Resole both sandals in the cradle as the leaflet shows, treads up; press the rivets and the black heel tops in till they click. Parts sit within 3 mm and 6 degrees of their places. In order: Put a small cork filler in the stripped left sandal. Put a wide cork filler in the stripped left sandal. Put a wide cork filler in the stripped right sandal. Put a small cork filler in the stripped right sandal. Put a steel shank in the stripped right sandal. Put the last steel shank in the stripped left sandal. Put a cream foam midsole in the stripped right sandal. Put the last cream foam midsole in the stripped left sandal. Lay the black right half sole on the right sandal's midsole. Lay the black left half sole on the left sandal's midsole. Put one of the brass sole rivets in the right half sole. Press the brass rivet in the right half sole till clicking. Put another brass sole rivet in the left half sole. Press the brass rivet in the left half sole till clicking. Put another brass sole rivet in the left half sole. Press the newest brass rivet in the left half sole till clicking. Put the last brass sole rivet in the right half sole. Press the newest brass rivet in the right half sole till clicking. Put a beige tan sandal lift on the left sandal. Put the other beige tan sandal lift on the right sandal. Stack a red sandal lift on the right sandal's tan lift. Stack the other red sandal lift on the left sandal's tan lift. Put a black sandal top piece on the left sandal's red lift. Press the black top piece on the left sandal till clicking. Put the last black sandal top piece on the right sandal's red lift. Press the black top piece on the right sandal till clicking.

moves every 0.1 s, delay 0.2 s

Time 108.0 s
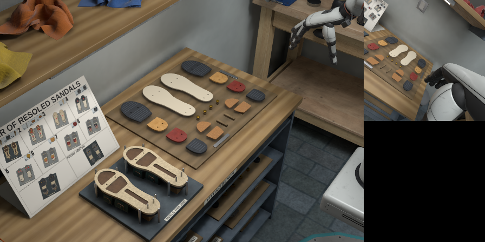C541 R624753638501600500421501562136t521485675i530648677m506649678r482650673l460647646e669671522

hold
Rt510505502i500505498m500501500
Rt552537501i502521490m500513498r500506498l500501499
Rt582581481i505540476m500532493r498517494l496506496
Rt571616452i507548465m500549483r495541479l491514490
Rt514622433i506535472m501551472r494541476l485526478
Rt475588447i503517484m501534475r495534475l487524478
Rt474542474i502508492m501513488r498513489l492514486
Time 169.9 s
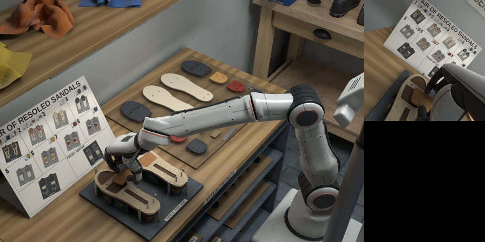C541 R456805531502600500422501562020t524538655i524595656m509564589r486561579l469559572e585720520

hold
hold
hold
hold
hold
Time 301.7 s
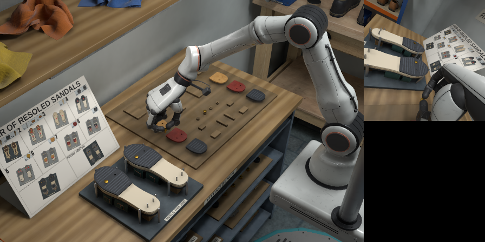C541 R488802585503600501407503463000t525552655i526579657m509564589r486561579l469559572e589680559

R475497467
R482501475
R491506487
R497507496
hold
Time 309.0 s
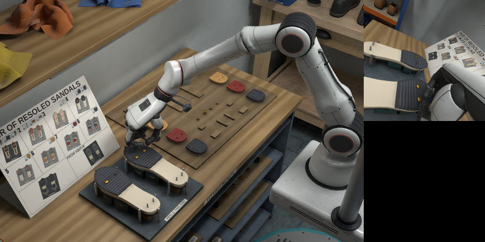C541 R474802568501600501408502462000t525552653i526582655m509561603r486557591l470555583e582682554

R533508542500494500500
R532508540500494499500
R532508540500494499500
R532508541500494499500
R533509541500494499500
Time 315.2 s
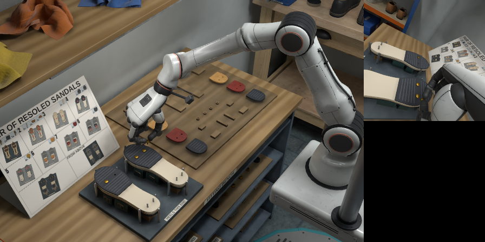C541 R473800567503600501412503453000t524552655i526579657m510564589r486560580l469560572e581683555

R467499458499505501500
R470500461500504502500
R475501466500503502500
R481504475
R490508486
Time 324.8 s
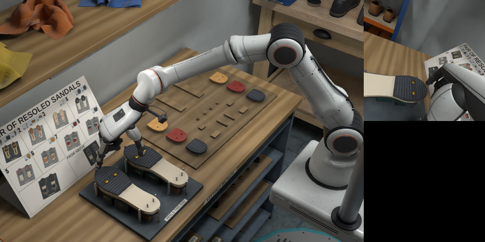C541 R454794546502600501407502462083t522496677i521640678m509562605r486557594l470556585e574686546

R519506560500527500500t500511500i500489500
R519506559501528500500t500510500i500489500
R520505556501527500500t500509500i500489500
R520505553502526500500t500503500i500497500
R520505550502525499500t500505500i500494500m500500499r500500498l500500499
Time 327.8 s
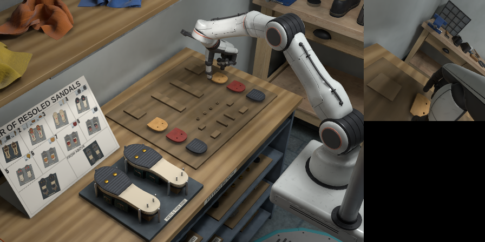C541 R543813695499600499564501577045t522520677i522612678m509562606r486557594l469556585e583705594

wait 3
R500499499
hold
R500499499
hold
hold
R501505499
R500511499
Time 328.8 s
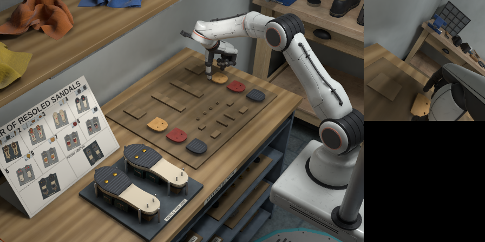C541 R543814695500600499564501577045t522520677i522612678m509562606r486557594l469556585e583705594

R500512499
R500507499
R501503499
hold
hold
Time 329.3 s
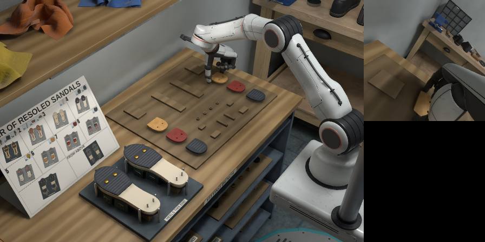C541 R543818695500600499564501577045t522520677i522612678m509562606r486557594l469556585e582707595

Rt500504500i500497500
Rt500506500i500495500
hold
Rt500505500i500495500
Rt500501500i500499500
Rt500510499i501491499m500500498r500500498l501500498
Rt501519497i502482497m500499495r500500496l501500496
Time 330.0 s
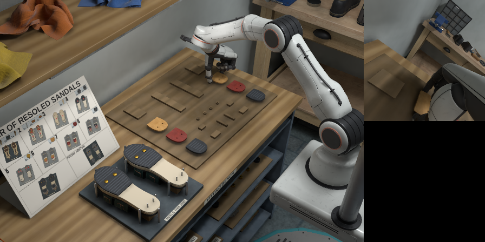C541 R543819695500600499564501577038t522525677i522608678m509562606r486557594l469556585e582707595

Rt501525495i502475495r500500496
R500498499m500500495r500500496l501501496
R500489497t501526495i502474495m500500495r500500496l501501496
R499480492r500500496
R494480476m500500496r500501496l500501497
R489485459t502525495i503475495m500500496r500501496l500501497
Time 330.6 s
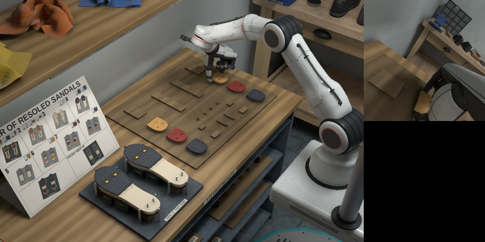C541 R543817695500600499564501577035t522528677i521607678m509561599r486557588l470557579e582706594

R486489450500500500500t502523495i503477495m500500496r500501496l500501497
R486491449t502522496i503478496m500500496r500501496l500501497
R486493448t502521496i503479496m500501497r499501497l500501497
R485494448t501521496r499502498
R485494447m500502498
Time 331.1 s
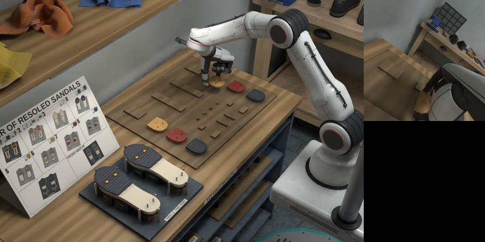C541 R537810674499600501564500577035t522527677i521606678m509561592r486558582l470558574e583694582

R486494448i502478496r500502499
R486493447
R486493448t501522496r500502499
R486493448499499500500
R485494448
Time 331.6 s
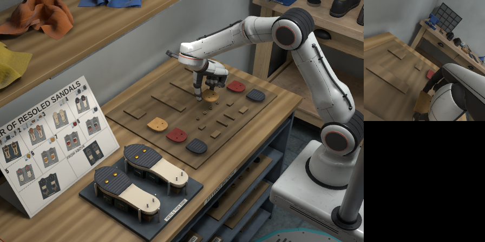C541 R528806646499600501564500577036t522527677i522606678m509564589r486560580l469559572e583686568

R486494447
R486494448
R486494448
R486493447t501521496i502479496
R486493448
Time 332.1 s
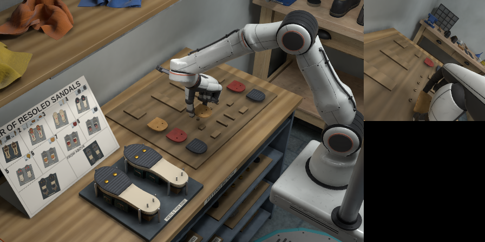C541 R520803618499600501563499578036t521527677i522606678m509564589r486561579l469559572e583682555

R486494448
R486494449
R486494448
R486493447
R486493448
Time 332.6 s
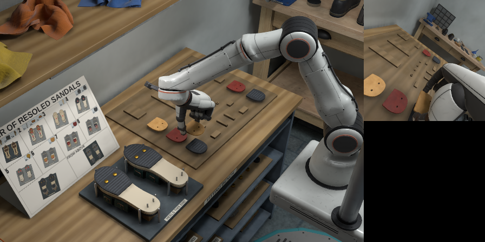C541 R512800590499600502563499578036t521527677i521606678m509564589r486561579l469559572e581681545

R487494449
R487495449
R486495449
R486496449
R488499453
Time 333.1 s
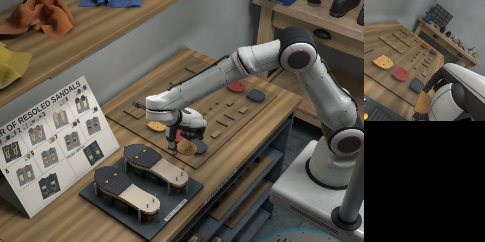C541 R504797561499600501563499578036t522527677i521606678m509564589r486561579l469559572e577683535

R490501462499499500500
R493505475
R497507488
R500505496
hold
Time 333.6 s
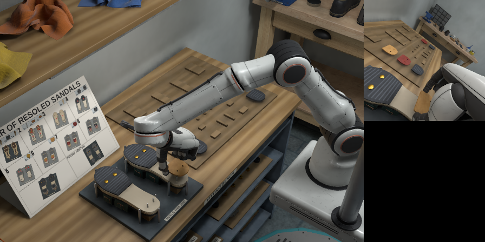C541 R497797539500600502563499578036t521527677i521606678m509564589r486561579l469559572e572688526

hold
R501499501499500501500
hold
hold
hold
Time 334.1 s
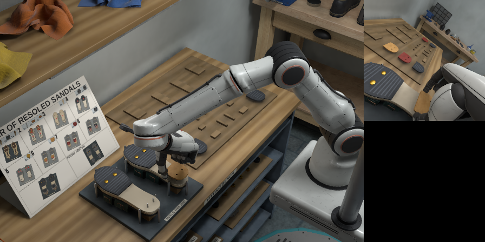C541 R497798538499600500562500578036t521527677i521606678m509564589r486561579l469559572e571688526

hold
hold
R502499501
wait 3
R501503501
R501506502500499499500
R501505502
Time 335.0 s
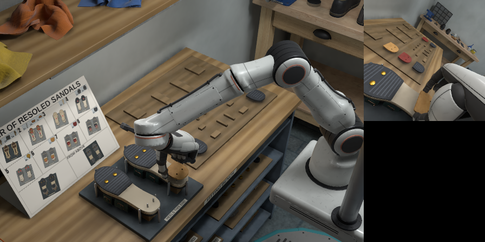C541 R497798539499600500562501578036t521527677i521606678m509564589r486561579l469559572e572688526

hold
R501500500
R501501500
R501503500
R501503500
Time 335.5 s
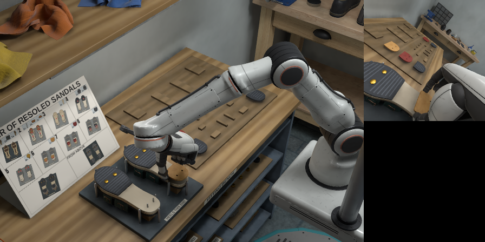C541 R497801539500600500562500579036t521527677i521606678m509564589r486561579l469559572e571689526

hold
hold
hold
R501501500t501511499i501489499
R501503500t499500500i500499500
